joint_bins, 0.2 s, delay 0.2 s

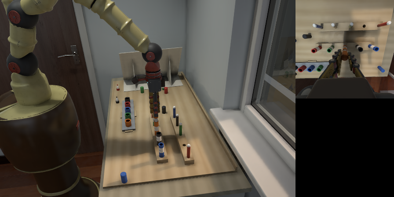R joints 15 21 31 84 0 44 -16, 613 -160 167, 0 0 -100, 0 -100 0, 21. Torso joints 274. Base. Camera 526 -1025 732, 6 87 -49, 99 -10 -7

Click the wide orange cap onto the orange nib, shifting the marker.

128 129 129 128 128 127 128 23 128 128 128 128
